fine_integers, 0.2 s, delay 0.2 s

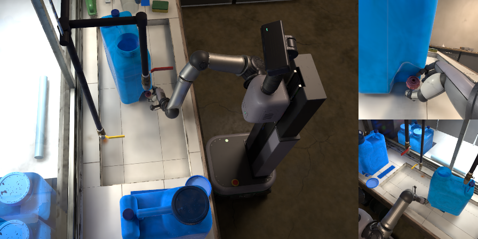R 567 -199 -11, 64 -39 -66, -24 -92 31, 27, tips 13 12 104, 13 66 105, 5 37 62, -8 34 56. Camera 596 772 1566, -9 -45 -89, -99 12 4
56672,-19895,-1103,25556,-1480,10257,2705,1271,1190,10423,1286,6650,10525,522,3659,6219,-844,3386,5588

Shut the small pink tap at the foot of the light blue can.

56940,-20037,-1417,25633,-1221,10305,2627,1275,1425,10424,1271,6457,10524,523,3660,6229,-845,3402,5568
